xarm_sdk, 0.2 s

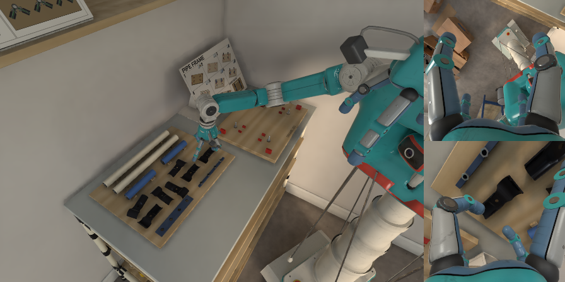R 383 -573 861, 0 0 -100, 45 -89 0, 40, tips 0 -27 111, 97 0 108, 0 27 111, -95 0 110. L 418 -16 1393, 0 0 -100, 0 -100 0, 126, tips 0 73 123, 73 0 123, 0 -73 123, -73 0 123. Base. Camera 744 69 1616, -37 -62 -70, -86 51 0
right.set_servo_cartesian([382.6, -573.4, 861.1, 180.0, 0.1, 26.7])
right.set_gripper_position(272)
right.move_thumb(0.0, -26.9, 111.4)
right.move_index(96.6, 0.0, 108.2)
right.move_middle(0.0, 26.8, 111.1)
right.move_ring(-94.6, 0.0, 110.1)
left.set_servo_cartesian([418.3, -16.4, 1392.5, -179.9, 0.2, 0.0])
left.set_gripper_position(850)
left.move_thumb(0.0, 72.7, 123.1)
left.move_index(72.8, 0.0, 123.1)
left.move_middle(0.0, -72.8, 123.1)
left.move_ring(-72.8, 0.0, 123.1)
base.move(0.0, 0.0, 0.0)

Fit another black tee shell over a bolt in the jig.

right.set_servo_cartesian([383.5, -573.0, 853.8, 179.9, 0.1, 26.5])
right.set_gripper_position(270)
right.move_thumb(0.0, -26.9, 111.5)
right.move_index(97.1, 0.0, 108.1)
right.move_middle(0.0, 26.4, 111.1)
right.move_ring(-97.4, 0.0, 107.3)
left.set_servo_cartesian([418.2, -16.6, 1392.5, -179.9, 0.3, 0.0])
